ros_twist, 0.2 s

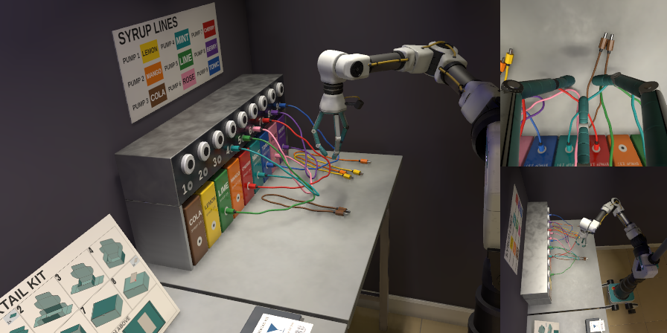R 505 -300 1063, 4 3 -100, 49 87 5, 29, tips 0 -21 199, 18 10 200, -18 10 200. Base. Camera 128 1101 1681, 40 -82 -41, -91 -39 -10

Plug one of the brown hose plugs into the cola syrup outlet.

twist: {linear: {x: -0.018, y: 0.074, z: -0.178}, angular: {x: -0.11, y: 0.82, z: -1.58}}
gripper: {position: 0.029}
thumb: {thumb_x: 0.000, thumb_y: 0.000, thumb_z: 0.000}
index: {index_x: 0.000, index_y: 0.000, index_z: 0.000}
middle: {middle_x: 0.000, middle_y: 0.000, middle_z: 0.000}
cmd_vel: {linear: {x: 0.000, y: 0.000}, angular: {z: 0.00}}
